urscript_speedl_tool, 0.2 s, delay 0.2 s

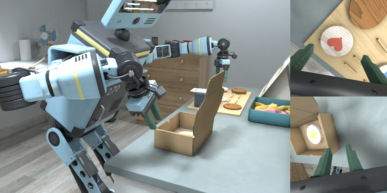R 33 312 842, 37 87 32, -43 47 -77, 30. L 464 358 1717, -1 100 -1, 13 -1 -99, 104. Base. Camera 447, 0 27 96, 100 -1 0

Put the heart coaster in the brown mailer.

speedl(in_tool([0.000, 0.000, 0.000, 0.00, 0.00, 0.00]), a=5) # right
rq_move(185) # right
speedl(in_tool([0.000, 0.000, 0.000, 0.00, 0.00, 0.00]), a=5) # left
rq_move(15) # left
set_base([0.000, 0.000, 0.00])
